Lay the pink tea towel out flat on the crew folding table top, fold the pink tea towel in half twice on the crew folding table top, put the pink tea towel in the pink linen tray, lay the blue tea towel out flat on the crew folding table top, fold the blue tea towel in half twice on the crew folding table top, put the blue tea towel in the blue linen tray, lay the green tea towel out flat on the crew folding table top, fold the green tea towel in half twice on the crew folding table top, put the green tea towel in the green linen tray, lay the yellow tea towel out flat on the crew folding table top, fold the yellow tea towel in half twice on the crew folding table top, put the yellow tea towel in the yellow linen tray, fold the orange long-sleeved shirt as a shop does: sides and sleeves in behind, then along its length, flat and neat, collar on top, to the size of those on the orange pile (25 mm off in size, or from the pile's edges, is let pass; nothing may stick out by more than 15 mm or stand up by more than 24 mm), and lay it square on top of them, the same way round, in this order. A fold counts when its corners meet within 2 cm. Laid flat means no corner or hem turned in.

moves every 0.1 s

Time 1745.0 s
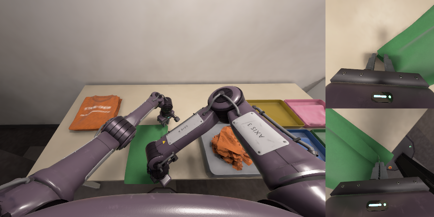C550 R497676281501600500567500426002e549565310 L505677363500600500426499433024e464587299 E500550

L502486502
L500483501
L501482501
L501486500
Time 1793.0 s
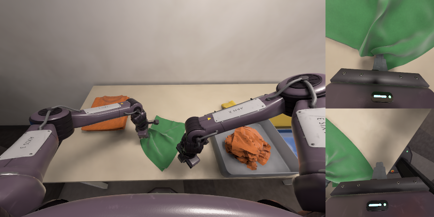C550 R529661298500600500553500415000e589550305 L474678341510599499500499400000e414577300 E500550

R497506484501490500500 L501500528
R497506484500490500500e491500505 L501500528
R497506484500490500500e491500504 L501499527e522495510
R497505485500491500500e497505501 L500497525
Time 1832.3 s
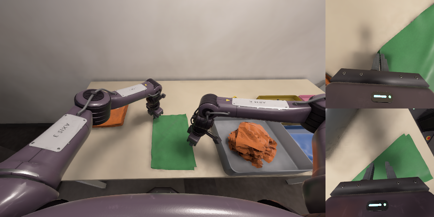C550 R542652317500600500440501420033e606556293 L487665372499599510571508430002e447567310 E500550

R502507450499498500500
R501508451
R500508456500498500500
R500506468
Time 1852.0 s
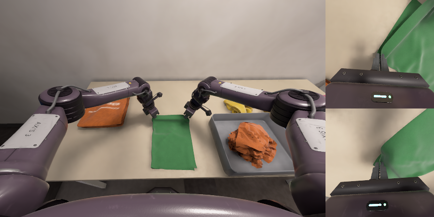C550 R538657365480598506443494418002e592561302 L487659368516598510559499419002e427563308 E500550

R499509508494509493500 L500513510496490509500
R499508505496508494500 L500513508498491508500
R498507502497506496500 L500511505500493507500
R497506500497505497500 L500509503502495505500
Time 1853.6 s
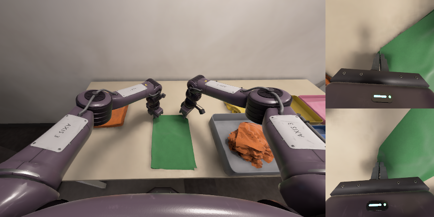C550 R536662368490600500432493427002e577564308 L487666373500599510571507430002e448568310 E500550

R494502497499500499500
R491501497
R490501498500500498500
R490501498
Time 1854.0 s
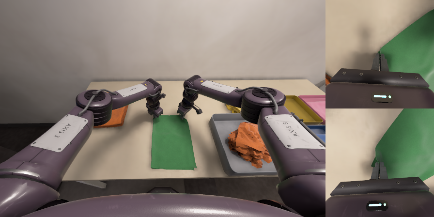C550 R533662368492600499432494427002e573564309 L487666373500599510571507430002e448568309 E500550

R493501498500501498500
R496500498
R498500499
hold
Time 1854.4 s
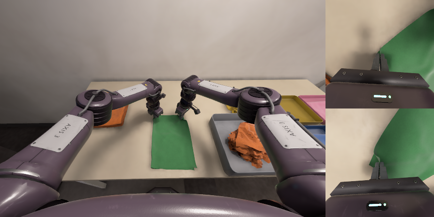C550 R531662368494600499431495428002e571564309 L487666373500599510571507430002e448568310 E500550

hold
hold
R500502499500497500500
R501503499500495499500
R502504500499492498500
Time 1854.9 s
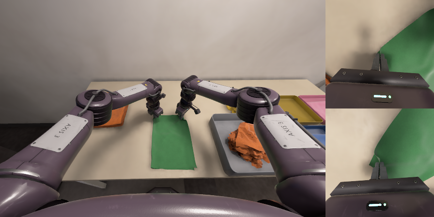C550 R531663368494600499434495425002e570564309 L487666373500599510571507430002e448568310 E500550

R503506500499489497500
R502507500499491497500
R501508499499494498500
R501508498
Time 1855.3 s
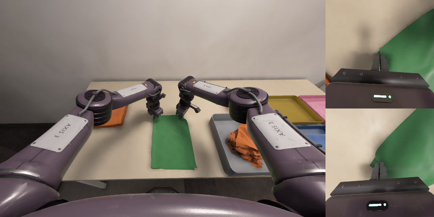C550 R532666368498600496444496417002e564566310 L487666373500599510571507430002e448568309 E500550

R501508498
R500506499
R500503499
hold
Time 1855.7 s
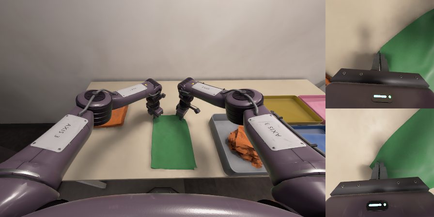C550 R532667369498600496444496417002e562567310 L487666373500599510571507430002e448568310 E500550

R500503498
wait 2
R501503499
R502503499500501500500
R504503499500503500500
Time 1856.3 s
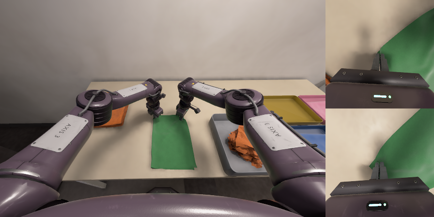C550 R532667369498600496444496417002e562567310 L487666373500599510571507430002e448568310 E500550

R506504500500504500500
R507504500500505499500
R508503499500506499500
R508503499500506500500
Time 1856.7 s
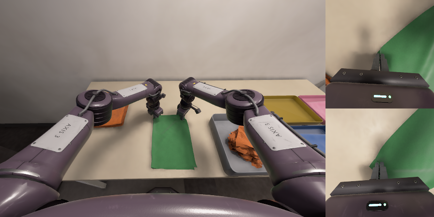C550 R534667370498600496439496421002e563567310 L487666373500599510571507430002e448568310 E500550

R507503499500506500500
R507503499500505499500
R507503499500505499500
R506503499
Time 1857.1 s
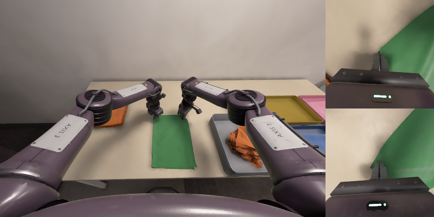C550 R536667370497600496434495425002e564568310 L487666373500599510571507430002e448568310 E500550

R505503498500502500500
hold
R503503498500501499500
hold
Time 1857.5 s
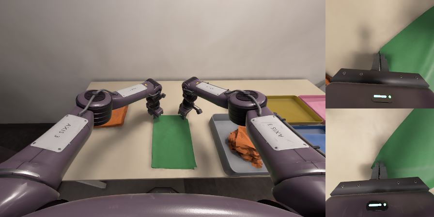C550 R537667370497600496432495427002e564568310 L487666373500599510571507430002e448568310 E500550

hold
R502501497
R501500497500501500514
R500498497500502500504
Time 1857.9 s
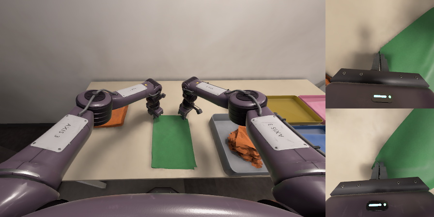C550 R537667370497600496431495428002e565567309 L487666373500599510571507430002e448568310 E500550

R500497498500502500515
R499497498
hold
hold
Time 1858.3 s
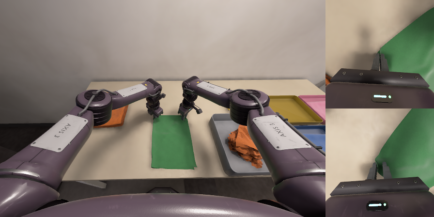C550 R537666370497600496430495429017e566567309 L487666373500599510571507430002e448568309 E500550

R501500499500500499513
hold
R500500499
hold
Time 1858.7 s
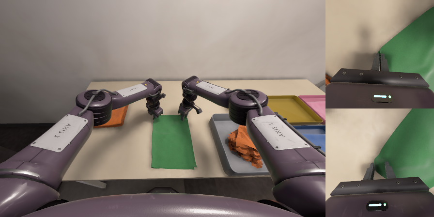C550 R537666370498600496430496429030e565567309 L487666373500599510571507430002e448568309 E500550

R500500498501500500503
R501500499
R502500501500500500503
R501500502
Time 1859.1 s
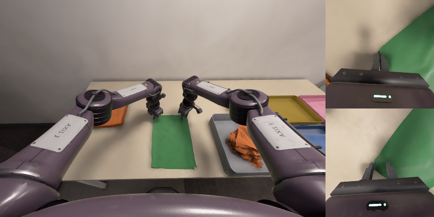C550 R537666371498600497430496429036e564567310 L487666373500599510571507430002e448568310 E500550

R501500501500500500503
R501500500
R501500501500500500503
R501500501
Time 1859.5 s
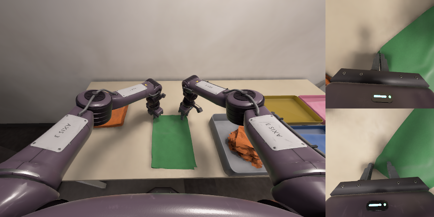C550 R538666372497600496430496429042e562567310 L487666373500599510571507430002e448568309 E500550

R501500501
R501500500
R501500499
hold
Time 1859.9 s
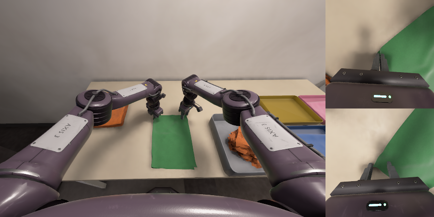C550 R538666373498600496430496429042e560568310 L487666373500599510571507430002e448568309 E500550

R500500497500500500505
R500500497
hold
hold
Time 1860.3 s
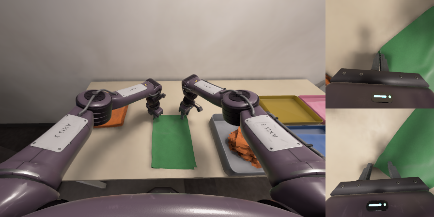C550 R538666373497600496430495429047e560568310 L487666373500599510571507430002e448568309 E500550

R500500497500500500497
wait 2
R500500498501500500507
hold
R501500497500500500500
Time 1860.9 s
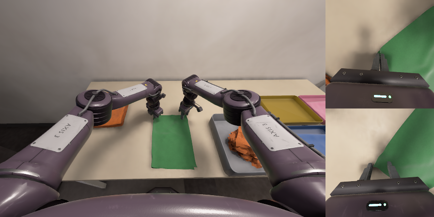C550 R538666373497600497430496429044e560568310 L487666373500599510571507430002e448568309 E500550

R501501497
R501503498
R500504498
R500504497e494500500
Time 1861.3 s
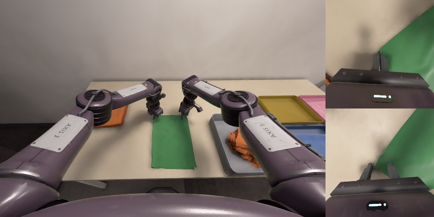C550 R539667373497600496430496429044e559569309 L487666373500599510571507430002e448568309 E500550

R500504497e495501500
R500503498e494502500
R500503497e494502500
hold
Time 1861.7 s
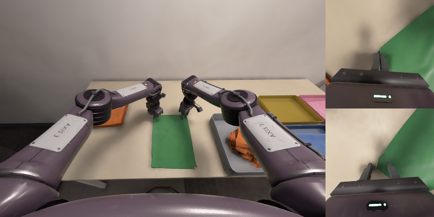C550 R539667374497600496430495429044e559568310 L487665373500599510571507430002e448568310 E500550

hold
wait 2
R500503498500500500494
hold
hold
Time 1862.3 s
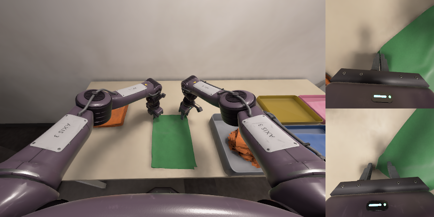C550 R539667374497600496430495429044e558568310 L487665373500599510571507430002e448568310 E500550

R500504498500500500504
hold
hold
R500503496501500500490
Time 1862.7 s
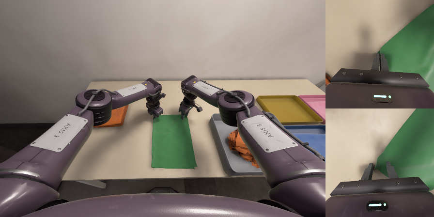C550 R539667374497600496430495429038e557568310 L487665373500599510571507430002e448568310 E500550

R500503496501500500493
R501504497500500499496
R499503496
R498503495500500500490
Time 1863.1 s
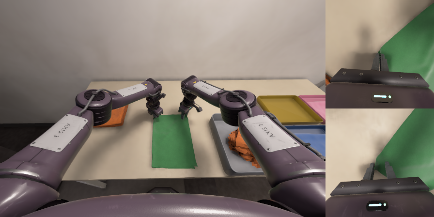C550 R538667374497600496430495429031e558568310 L487665373500599510571507430002e448567310 E500550

R499504495500500500490
R500504495501500499490
R500504495
R500504496500500500494
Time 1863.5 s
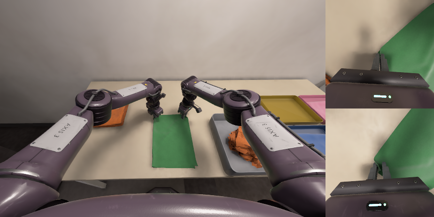C550 R537667373497600497430496429014e561568310 L487665373500599510571507430002e448567310 E500550

R500504495
R500504495
R499504495
R499504494
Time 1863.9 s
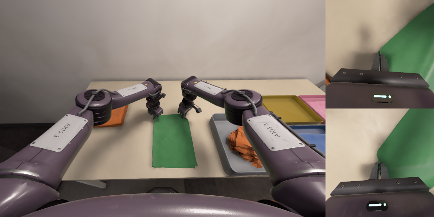C550 R536667372497600497430495429007e562567310 L487665373500599510571507430002e448568310 E500550

R498504494
R499504495500500499495
hold
hold
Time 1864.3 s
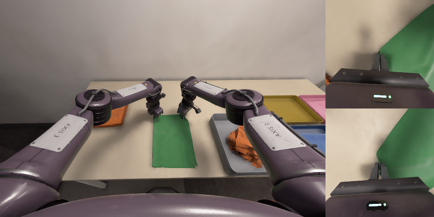C550 R536667372497600497430496429006e562567310 L487665373500599510571507430002e448567310 E500550

hold
hold
R500504496
hold
hold
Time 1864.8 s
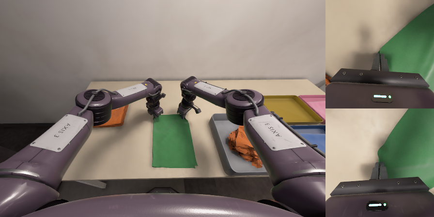C550 R536667371497600497430496429003e562567310 L487665373500599510571507430002e448567310 E500550

hold
hold
R500502496500499501500 L499499499
R500500496 L499498498499501499500
R501497496502498502500 L499496498498503497500
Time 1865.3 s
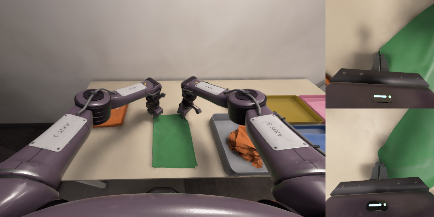C550 R536667371496600497430495428003e564567310 L487665373500600510571506429002e447567310 E500550

R502492496503496502500 L499494497498504496500
R503488496504495503500 L499493496498505495500
R502487494505494505500 L499492494498506495500
R501486491506492507500 L498490491500508493500
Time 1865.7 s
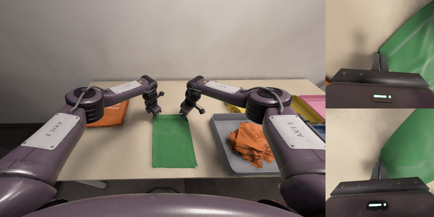C550 R537662369490599504437497422003e577563308 L487661371509599506564499423002e442565310 E500550

R501485488506491508500 L498487488503510491500e461489498
R501484485507490509500 L498485485506511490500
R501484484507489511500 L498485483507511490500
R502484484507488511500 L499485481507511490500
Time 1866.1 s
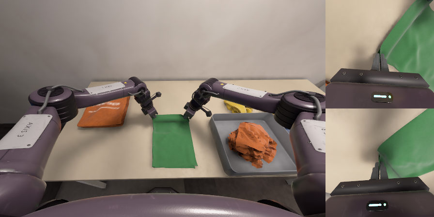C550 R537656364477597510449497414003e595561301 L487656366523597511552497415002e422562307 E500550

R502485483508488509500 L499485481508511491500
R501486481508489507500 L499486480508511493500
R501486478508490506500 L499487478509511494500
R502487476509491505500e525492477 L499487476509510495500
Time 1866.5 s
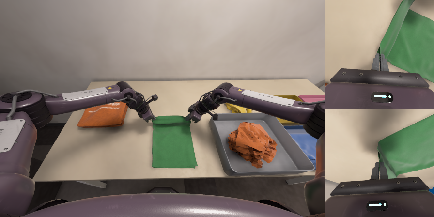C550 R537649356463591517464502407003e608559291 L487649358537591518538503407002e406561301 E500550

R502487475509491504500 L498487475509509496500
R502487476509490503500 L498487475509509497500
R502488476509490503500 L498488475509509497500
R502488476509491503500 L498488474509510497500
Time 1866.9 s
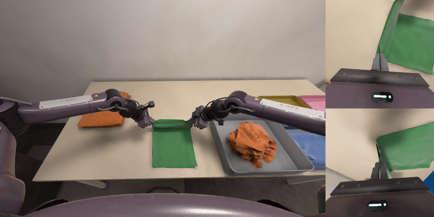C550 R537642345454585524478515404003e618557280 L487642346546585525523516404002e395560293 E500550

R502487476509491503500 L499488474509510497500
R502487478509491503500 L499488475509509497500
R502489480508492503500 L499490478508508497500
R502493484506494502500 L498493484506506498500e489495488
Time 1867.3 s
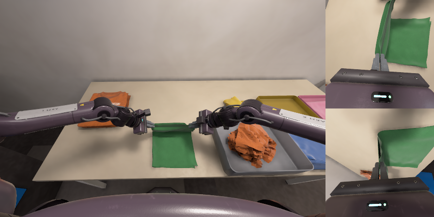C550 R537636336447580528489527404003e625556268 L487636337553579529512527404002e386559285 E500550

R501496490504496501500 L498497490503503499500
R501499496
L498501499
hold
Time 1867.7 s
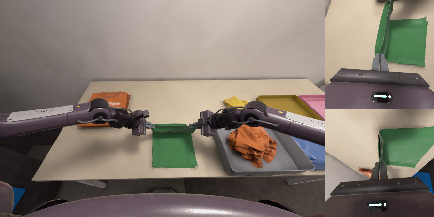C550 R537635334445578529491529405003e626555264 L487635335555578530511528405002e385558282 E500550

R501502499500500500500 L499501499501500500500
hold
hold
hold
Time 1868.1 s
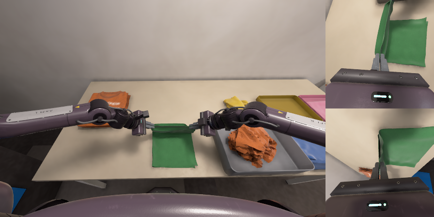C550 R537635334445578529491529405003e627556264 L487635335555578530511529405002e384558282 E500550

hold
R502503497501498498500 L498503497501502502500
R502505494502496496500 L498505493502504504500
R502507489504494494500 L499508488504506507500
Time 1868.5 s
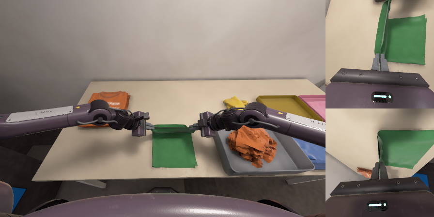C550 R537636332446579528496531405003e627556264 L487636333554579530506532405002e385558282 E500550

R502510485507491491500 L500510484507509509500
R503512482508489490500 L501512481508511510500
R503512482508488489500e501497499 L501514479508512511500
R503512482509488489500e500497499 L500514480509512511500
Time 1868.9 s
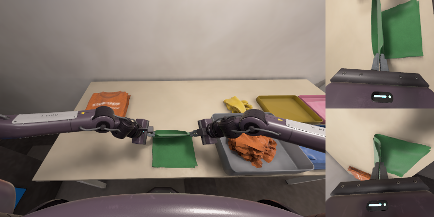C550 R538640325453583530517542411003e627556263 L488641325547583531484542411002e386559284 E500550

R502512482509488489500 L500513481509512511500
R502513481508489489500 L500512481508511511500
R503513481507489489500 L500511481507511511500
R502514482506489489500 L500512482506510511500
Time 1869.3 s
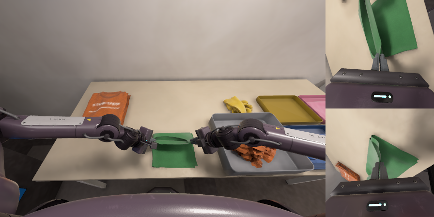C550 R539644318460586532536547419003e628556261 L488645318540585533465548419002e389560288 E500550

R501515483504490488500 L500515483503509512500e518499518
R500516484501492488500 L501516484501508512500e523498522
R500515485499493488500 L500516485500507512500
R499515485499494489500 L500515485499506511500
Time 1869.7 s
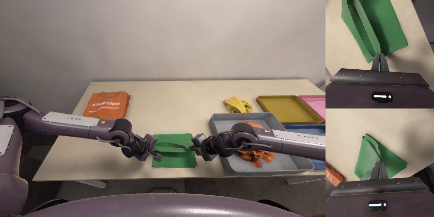C550 R538651311472591530555541427003e625558267 L489652311527591531446541426002e398561296 E500550

R499514486499494490500 L500513486499506510500
R500510489499495492500 L499509489499504508500
R500507492500497495500 L499506492499502505500
R500504495500499497500 L499504496
